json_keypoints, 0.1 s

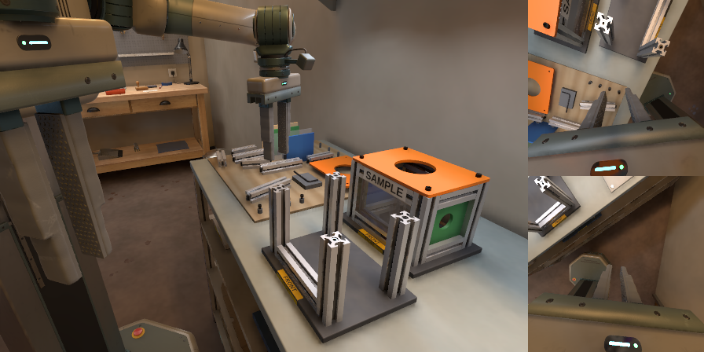R 466 -280 273, 0 0 -100, 0 -100 0, 20. L 483 216 189, 1 0 -100, -35 -94 0, 44. Base. Camera 671 -416 422, -30 86 -41, 95 32 -3
{"right": {"points": [466.1, -280.2, 393.3, 466.1, -260.2, 273.3, 466.2, -299.9, 273.3]}, "left": {"points": [482.0, 216.5, 309.1, 471.8, 185.8, 189.2, 494.3, 246.0, 189.1]}, "base": [0.0, 0.0, 0.000]}

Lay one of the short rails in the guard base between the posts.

{"right": {"points": [466.1, -280.1, 393.1, 466.2, -260.2, 273.1, 466.2, -300.0, 273.1]}, "left": {"points": [454.3, 274.8, 294.4, 447.6, 243.0, 174.5, 460.9, 305.8, 174.3]}, "base": [0.1, 0.1, 0.001]}
